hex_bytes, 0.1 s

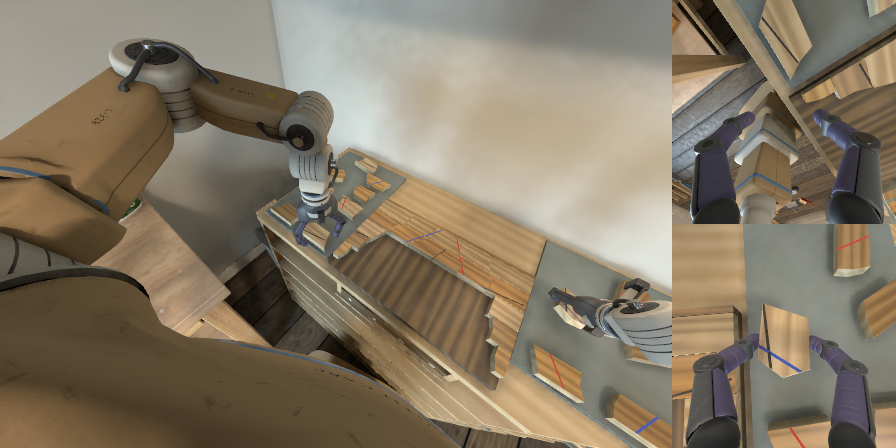R 553 531 174, 42 81 40, 67 1 -74, 51, tips 0 -34 146, 0 34 146. L -42 476 340, 0 100 0, 94 -1 33, 69, tips 0 43 146, 0 -43 147. Base. Camera 603, 0 78 63, 100 0 0

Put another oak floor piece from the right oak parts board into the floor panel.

7D08377AD7887818A2B7280080080080080080080080080080080080074F800800800800800800800800800
